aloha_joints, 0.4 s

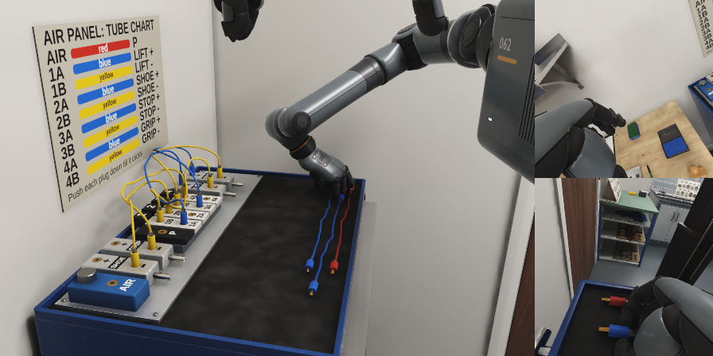R joints 16 84 -43 110 92 -100 -114, 313 -467 -1, -12 -39 -91, -87 49 -9, 6, tips 18 31 107, 25 62 109, 6 44 75, -13 40 67. L joints 71 128 -44 114 -63 72 -164, 421 332 441, 0 0 -100, -100 0 0, 96, tips 17 13 122, 29 -106 123, 6 -107 125, -18 -107 121. Torso joints 797. Base. Camera 460 652 453, 1 -94 -35, -100 -1 0
[1.240, 2.237, -0.775, 1.989, -1.104, 1.265, -2.871, 1.00, 0.017, 0.013, 0.122, 0.029, -0.106, 0.123, 0.006, -0.107, 0.125, -0.018, -0.107, 0.121, 0.276, 1.470, -0.751, 1.914, 1.612, -1.748, -1.984, 0.06, 0.018, 0.031, 0.107, 0.025, 0.062, 0.109, 0.006, 0.044, 0.075, -0.013, 0.040, 0.067, 0.797, 0.000, 0.000, 0.000]

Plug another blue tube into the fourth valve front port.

[1.239, 2.235, -0.773, 1.988, -1.106, 1.266, -2.869, 1.00, 0.017, 0.013, 0.122, 0.029, -0.106, 0.123, 0.006, -0.107, 0.125, -0.018, -0.107, 0.121, 0.276, 1.468, -0.753, 1.912, 1.611, -1.747, -1.985, 0.02, 0.017, 0.035, 0.107, 0.024, 0.057, 0.109, 0.006, 0.043, 0.075, -0.014, 0.040, 0.067, 0.797, 0.000, 0.000, -0.001]
